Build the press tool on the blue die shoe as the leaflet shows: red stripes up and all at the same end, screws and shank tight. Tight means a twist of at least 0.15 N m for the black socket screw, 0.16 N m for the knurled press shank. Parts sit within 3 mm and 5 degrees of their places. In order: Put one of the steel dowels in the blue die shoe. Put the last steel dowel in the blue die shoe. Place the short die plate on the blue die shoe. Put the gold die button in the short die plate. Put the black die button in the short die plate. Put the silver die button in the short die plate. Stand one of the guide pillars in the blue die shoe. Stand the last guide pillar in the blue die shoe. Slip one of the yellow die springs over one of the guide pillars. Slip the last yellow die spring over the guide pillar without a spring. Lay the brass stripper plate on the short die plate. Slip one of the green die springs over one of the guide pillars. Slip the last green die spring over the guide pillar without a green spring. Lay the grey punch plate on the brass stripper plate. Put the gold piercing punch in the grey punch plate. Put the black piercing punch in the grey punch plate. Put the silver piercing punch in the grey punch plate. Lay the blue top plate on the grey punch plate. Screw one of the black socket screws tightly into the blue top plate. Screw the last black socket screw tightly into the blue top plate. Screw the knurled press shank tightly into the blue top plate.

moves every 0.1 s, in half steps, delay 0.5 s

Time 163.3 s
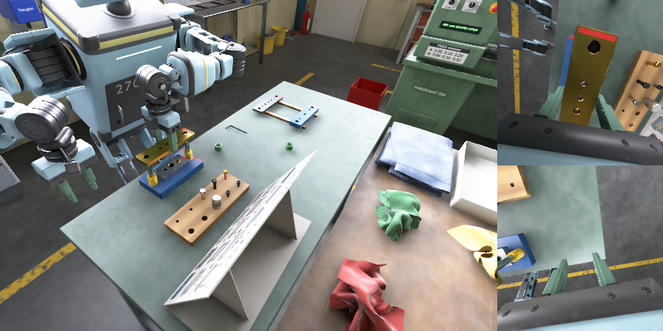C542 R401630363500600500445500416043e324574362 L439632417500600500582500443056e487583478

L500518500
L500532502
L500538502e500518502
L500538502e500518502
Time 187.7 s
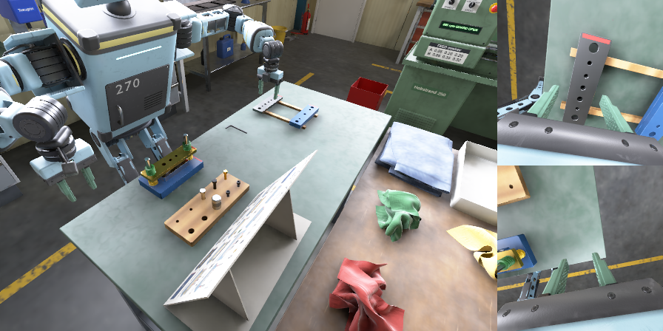C542 R401629363500600501443501418043e323574362 L528651548500600500582500443074e480580607

L508534495
L504538496500502498500
L502534500
L500524500
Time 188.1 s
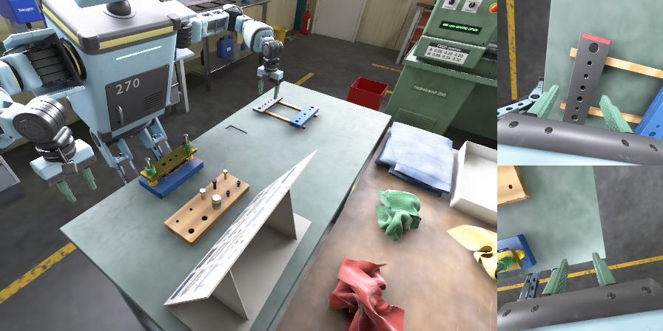C542 R400629363500600500443500418043e323575362 L528651548500600500582500443074e480580607

L500512500
hold
hold
hold
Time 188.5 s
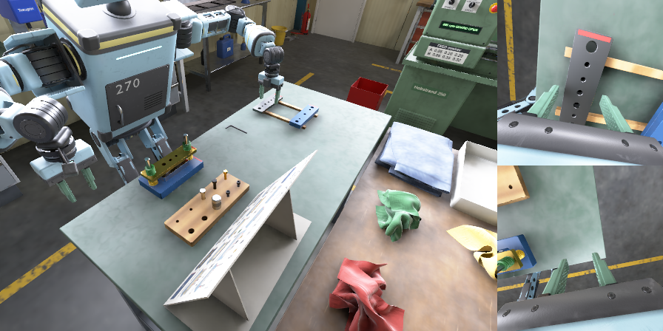C542 R400630362500600500443500418043e323575362 L529658547500600500582500443074e482581605

hold
L500500500500500500460
L500500500500500500460
L500500500500500500460
L500500500500500500460
L500500498500500500490
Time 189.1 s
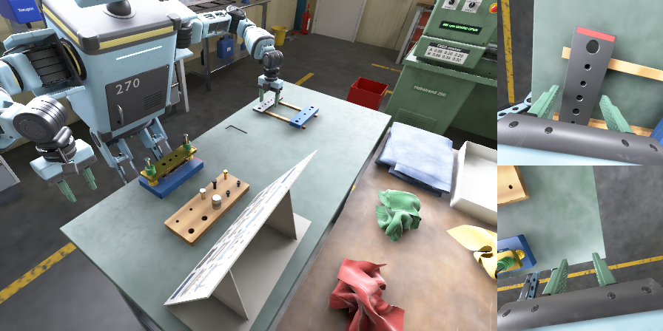C542 R400629363500600500443500418043e323575362 L529661547500600500582500443074e483581605

L500500498500500500490
L500500498500500500490
hold
hold
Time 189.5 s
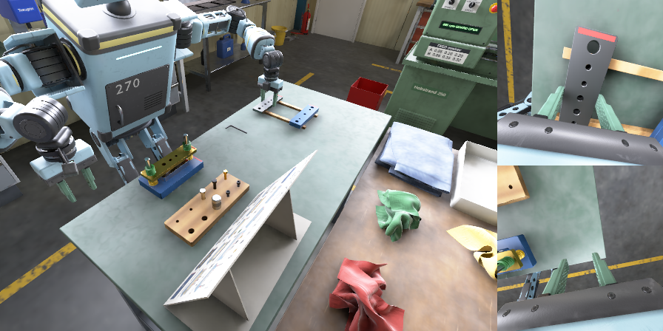C542 R400629363500600500443500418043e323575362 L529661548500600500582500443056e483581605

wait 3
L500480500
L498458498
L489434481
L474422462
L458434437
L445456418
L438470410
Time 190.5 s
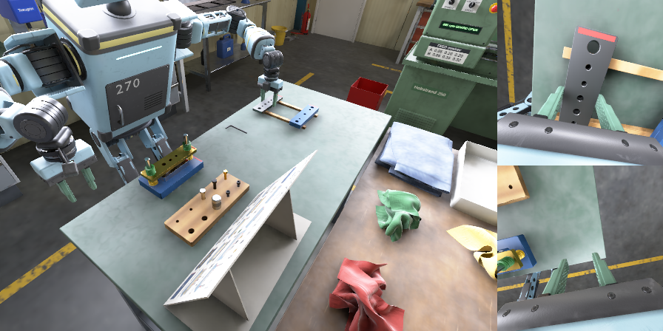C542 R401630363500600500443500418043e323575362 L529660548500600501582501443056e483581605

L438474410
L438476410
L438474410e554504437
L438474410e557500428
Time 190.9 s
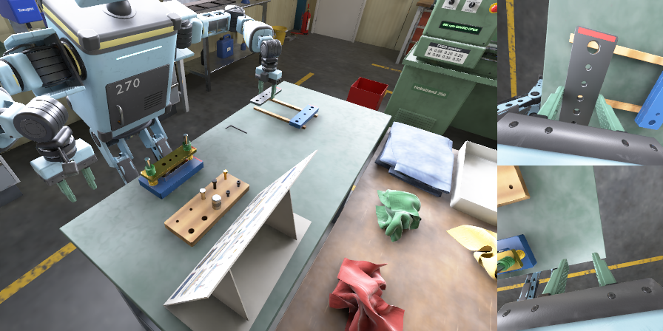C542 R401629363500600500443500418043e323574362 L524647540500600501582500443056e483580604

Re500494498 L440474412e553502419
L438476412e552504407
L440472410e549500399
L438476412e545500395
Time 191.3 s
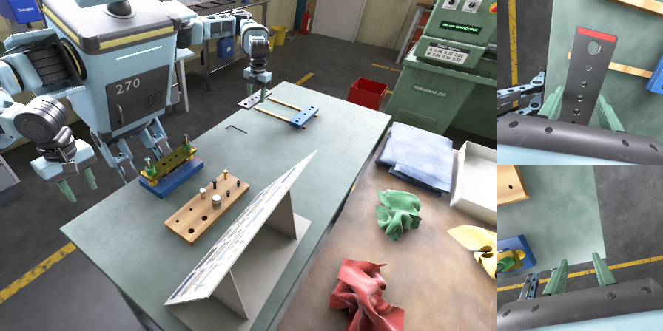C542 R401629363500600500443500418043e323574362 L509641518500600501582500443056e496583592

L436474412e536496384
L436472412e528492382
L438470410e518488379
L438474412e508488380
